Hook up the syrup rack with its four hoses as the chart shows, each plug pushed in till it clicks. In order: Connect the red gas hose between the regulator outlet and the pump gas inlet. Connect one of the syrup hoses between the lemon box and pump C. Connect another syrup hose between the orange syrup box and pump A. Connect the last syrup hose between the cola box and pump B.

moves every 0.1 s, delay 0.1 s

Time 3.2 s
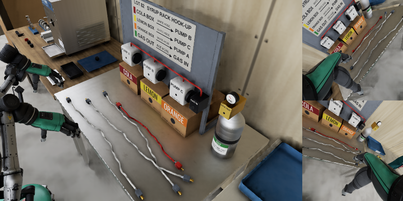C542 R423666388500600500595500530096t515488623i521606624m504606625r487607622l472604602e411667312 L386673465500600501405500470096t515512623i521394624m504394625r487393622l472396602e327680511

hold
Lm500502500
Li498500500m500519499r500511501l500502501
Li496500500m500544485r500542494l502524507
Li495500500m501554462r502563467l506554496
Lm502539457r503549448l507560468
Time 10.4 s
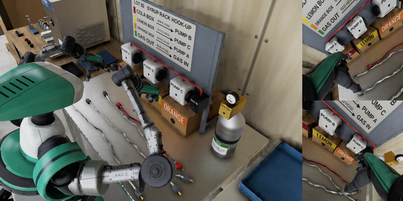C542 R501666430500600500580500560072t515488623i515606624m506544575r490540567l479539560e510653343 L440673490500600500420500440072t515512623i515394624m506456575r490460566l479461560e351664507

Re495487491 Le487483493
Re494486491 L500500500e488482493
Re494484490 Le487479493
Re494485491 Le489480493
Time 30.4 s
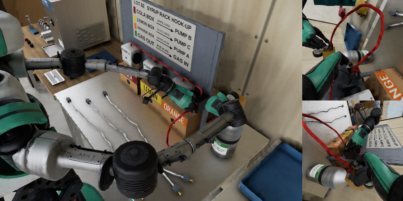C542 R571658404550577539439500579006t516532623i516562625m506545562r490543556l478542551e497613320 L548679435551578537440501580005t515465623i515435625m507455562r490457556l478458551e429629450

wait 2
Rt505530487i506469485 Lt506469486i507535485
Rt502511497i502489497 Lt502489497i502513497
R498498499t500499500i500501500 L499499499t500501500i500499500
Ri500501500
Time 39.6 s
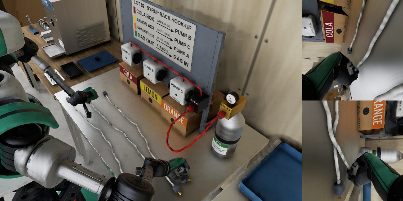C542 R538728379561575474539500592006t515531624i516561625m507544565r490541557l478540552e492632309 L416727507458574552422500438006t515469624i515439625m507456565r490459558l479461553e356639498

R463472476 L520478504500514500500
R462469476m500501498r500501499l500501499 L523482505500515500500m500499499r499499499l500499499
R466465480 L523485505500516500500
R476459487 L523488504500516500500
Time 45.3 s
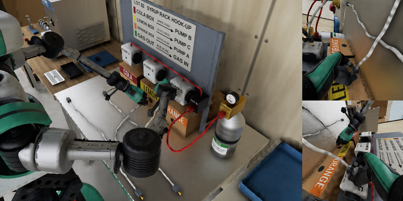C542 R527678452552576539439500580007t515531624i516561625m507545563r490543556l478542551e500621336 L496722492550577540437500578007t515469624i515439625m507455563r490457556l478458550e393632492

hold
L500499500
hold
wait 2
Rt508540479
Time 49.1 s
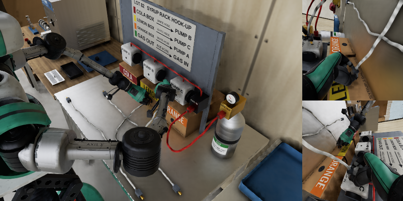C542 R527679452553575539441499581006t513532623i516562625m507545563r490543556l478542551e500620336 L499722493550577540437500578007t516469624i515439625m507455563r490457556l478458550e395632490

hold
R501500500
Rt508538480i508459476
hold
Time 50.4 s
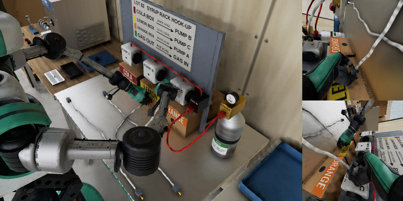C542 R527679452550578538440500580006t514532623i516562625m507545563r490543556l478542551e500620337 L499722493550577540437500578007t516469624i515439625m507455563r490457556l478458550e395632490

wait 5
Rt509539480i508460477
R501500500
hold
hold
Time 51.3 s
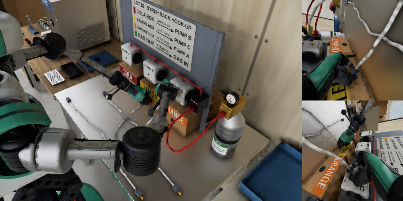C542 R528679452550578538440500580006t516532623i516562625m507545563r490543556l478542551e500621337 L499722493550577540437500578007t516469624i515439625m507455563r490457556l478458550e395632490

hold
hold
hold
R500499501501499499500
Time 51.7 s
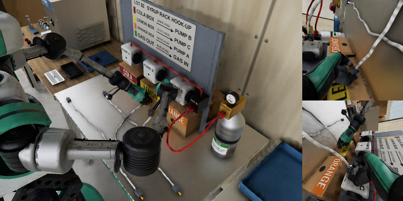C542 R528679452550578538440500580006t519532624i515562625m507545563r490543556l478542551e500621337 L499722493550577540437500578007t516469624i515439625m507455563r490457556l478458550e395632490

R501499501502497498500
R501499501502497498500
Rt503539480
hold
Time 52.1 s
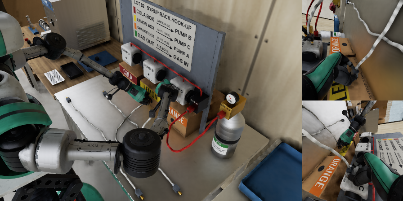C542 R528678453551576541438499578006t519532624i515562625m507545563r490543556l478542551e500622336 L499722493550577540437500578007t516469624i515439625m507455563r490457556l478458550e395632490

hold
Lt502460479
Rt502539480
hold
hold
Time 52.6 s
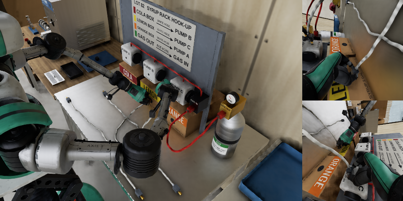C542 R528678453551575541438499578006t518532624i515562625m507545563r490543556l478542551e500622336 L499722493550577540437500578007t515469624i515439625m507455563r490457556l478458550e395632490

hold
R500500499500499499500
R501501498501499498500
hold
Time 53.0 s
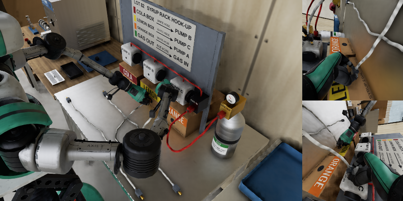C542 R528678452551575542437500578006t518532624i515562625m507545563r490543556l478542551e500622336 L499722493550577540437500578007t515469624i515439625m507455563r490457556l478458550e395632490

hold
Rt502539480i509459476
hold
hold
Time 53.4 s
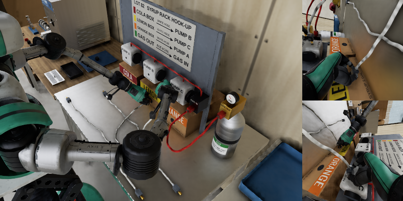C542 R528678452552574542437500578006t517532624i515562625m507545563r490543556l478542551e500622336 L499722493550577540437500578007t515469624i515439625m507455563r490457556l478458550e395632490

hold
hold
R500500501
hold
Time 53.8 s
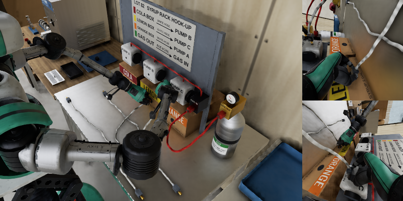C542 R528678452552574542437500578006t517532623i515562625m507545563r490543556l478542551e500622336 L499722493550577540437500578007t515469624i515439625m507455563r490457556l478458550e395632490

hold
hold
R500501501
R501501503t502538480
R501502503
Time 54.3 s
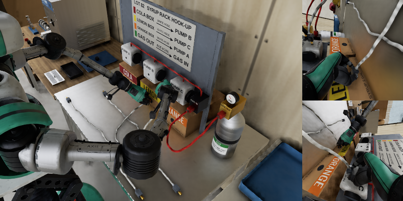C542 R528679453552574542437500578006t516532623i515562625m507545563r490543556l478542551e500623336 L499722493550577540437500578007t515469624i515439625m507455563r490457556l478458550e395632490

R501502503
R501501503
R502500503
R503499503
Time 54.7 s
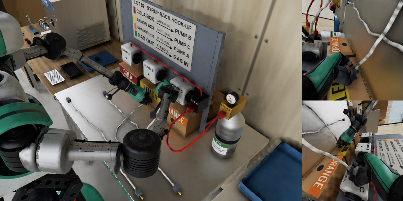C542 R528679454552574542437500578006t512532623i516562625m507545563r490543556l478542551e500623337 L499722493550577540437500578007t515469624i515439625m507455563r490457556l478458550e395632490

R504499503
R505499503t507538481 L501500500500500500500
R506499503
hold
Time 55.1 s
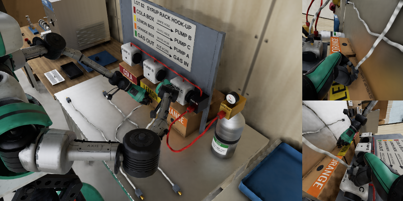C542 R529679454552575542437500577006t513532623i516562625m507545563r490543556l478542551e500623338 L499722493550577541437500578007t515469624i515439625m507455563r490457556l478458550e395632490

hold
R501499498
R496497494
R491489492
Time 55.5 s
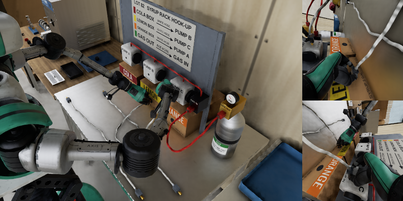C542 R528679453552574542437500578006t513532623i516562625m507545563r490543556l478542551e500623336 L499722493550577540437500578007t515469624i515439625m507455563r490457556l478458550e395632490

R489478492e500484489
R492472493t508538480e499483488 L501499501
R495473495e499485491
R498484497
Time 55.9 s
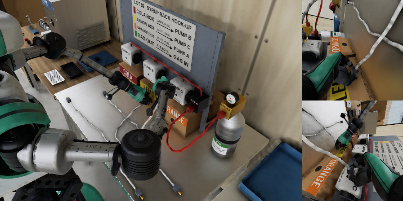C542 R525670450552574543437500578006t513532623i516562625m507545563r490543556l478542551e499616332 L499722493550577540437500578007t515469624i515439625m507455563r490457556l478458550e395632490

hold
R501499500
hold
R500499500
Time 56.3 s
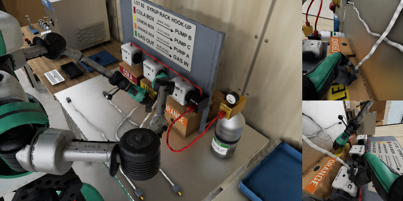C542 R524667450552574542437500578006t513532623i516562625m507545563r490543556l478542551e499616331 L499722493550577540437500578007t515469624i515439625m507455563r490457556l478458550e395632490

hold
R500501500t509538480i509459476
R501510501499501501500 Lt505460479
R501519502498503502500
R503523502498504503500
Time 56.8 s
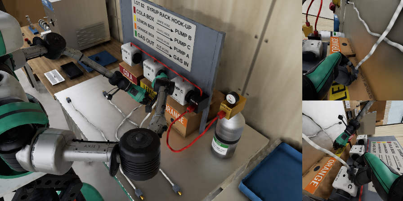C542 R525670450552575541438500578006t515532623i515562625m507545563r490543556l478542551e499617333 L499722493550577540437500578007t515469624i515439625m507455563r490457556l478458550e395632490

R505523502498504503500
R507517503
R506509504
R504503503
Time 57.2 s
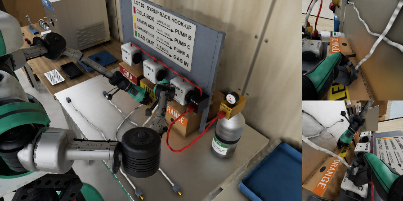C542 R527678451551578537441500581006t516532623i515562625m507545563r490543556l478542551e500620336 L499722493550577540437500578007t515469624i515439625m507455563r490457556l478458550e395632490

R502501503
R501500502
hold
hold
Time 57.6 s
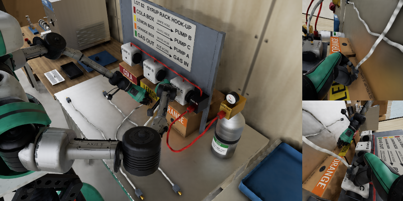C542 R528679452551577537441500581006t516532623i515562625m507545563r490543556l478542551e500620337 L499722493550577540437500578007t515469624i515439625m507455563r490457556l478458550e395632490

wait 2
R501499501501496499500
R503499502502493498500
R503500502502495498500
R502501502
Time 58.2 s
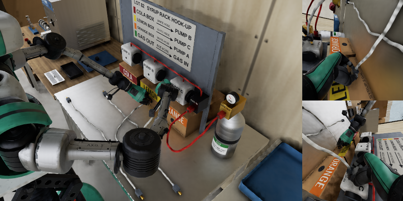C542 R528678453550576542436500577006t516532623i515562625m507545563r490543556l478542551e499623337 L499722493550577540437500578007t515469624i515439625m507455563r490457556l478458550e395632490

R502500503
R502501503
R502501503
R502501502
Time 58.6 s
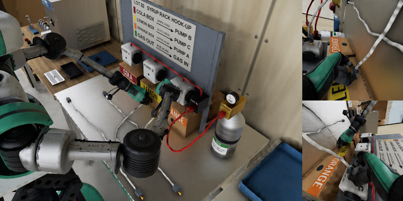C542 R529679454550575542436500577006t516532623i515562625m507545563r490543556l478542551e499624338 L499722493550577540437500578007t515469624i515439625m507455563r490457556l478458550e395632490

R502500501
R502499501
R503499502t504539480
R504499502
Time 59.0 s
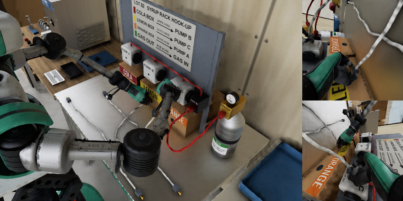C542 R529679454550575542436500577006t517532623i515562625m507545563r490543556l478542551e499624339 L499722493550577540437500578007t515469624i515439625m507455563r490457556l478458550e395632490

hold
R502499501500500500500
hold
hold
R505500503 L503501504
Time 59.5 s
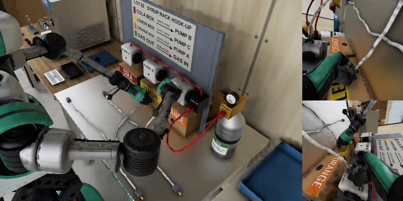C542 R530679455550576542436500577006t517532623i515562625m507545563r490543556l478542551e499624339 L499722493550577540437500578007t515469624i515439625m507455563r490457556l478458550e395632490

R509500505 L506501507
R511501506 L508501509
R511501506 L507501509
R513500506 L507500511
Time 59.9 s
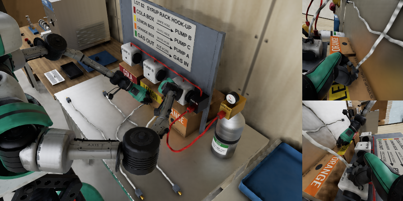C542 R531679456550576542435500576006t518532623i515562625m507545563r490543556l478542551e499625341 L500722494550577540438500578007t516469624i516439625m507455563r490457556l478458550e397633489

R514501507t502538480 L508501512
R514502507 L508501512
R512501506 L508501512
R512501506t503539479
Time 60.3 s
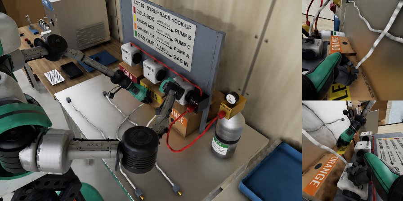C542 R532679456549576542435500576006t518532623i516562625m507545563r490543556l478542551e499626343 L501722495550577539438501578006t517468624i516438625m507455563r490457556l478458550e399633488

R511501506e500497504 L506501509
R507501504 L504502506
R502501502 L501502502
R499501500 L498501500
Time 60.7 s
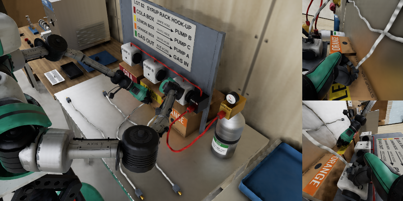C542 R532679456550576542435500576006t518532623i516562625m507545563r490543556l478542551e499625342 L501722495550577540438500578007t516468624i516438625m507455563r490457556l478458550e398633488

R498500500 L497501498
R498500500 L497501499
hold
L498500499
